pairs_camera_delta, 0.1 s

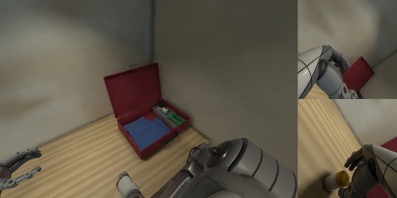R -102 447 634, 10 55 83, -73 -53 44, 54, tips 13 16 134, 25 87 135, 7 87 136, -11 87 132. L -399 215 436, 80 -35 49, 60 49 -63, 59, tips 12 -13 134, 25 -88 136, 7 -88 135, -11 -89 132. Base. Head -41 36. Camera 1599, 0 -81 -58

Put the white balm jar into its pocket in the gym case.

R: position x=+0 y=+5 z=+3 rotation rx=-0.1 ry=+0.0 rz=+0.0 grip=-1 thumb thumb_x=+0 thumb_y=+0 thumb_z=+0 index index_x=+0 index_y=-1 index_z=+0 middle middle_x=+0 middle_y=-1 middle_z=+0 ring ring_x=+0 ring_y=+0 ring_z=+0 | L: position x=+0 y=+0 z=+0 rotation rx=-0.1 ry=+0.0 rz=+0.0 grip=+1 thumb thumb_x=+0 thumb_y=+0 thumb_z=+0 index index_x=+0 index_y=+0 index_z=+0 ring ring_x=+0 ring_y=+0 ring_z=+0 | base forward=+0 left=+0 turn_left=+0.0 | head pan=+0.1 tilt=+0.0
